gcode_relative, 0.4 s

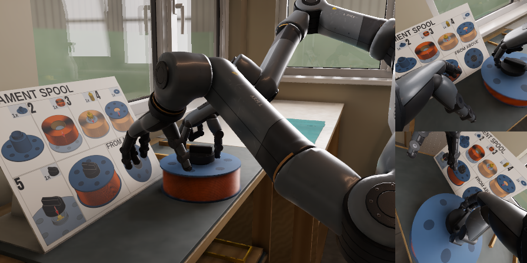R 546 62 97, 0 0 -100, 87 50 0, 60, tips 17 5 124, 27 82 125, 6 82 124, -14 43 56. L 556 241 132, -5 -30 -95, -99 17 0, 96, tips 17 13 122, 29 -106 123, 6 -107 125, -18 -107 121. Camera 212 872 361, 38 -90 -23, -92 -39 -1

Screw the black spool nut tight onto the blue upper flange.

T1 G91 G1 X0.5 Y-1.1 Z-0.1 A0.1 B-0.2 C-16.3 S45.9
T2 G91 G1 X0.1 Y-0.2 Z0.0
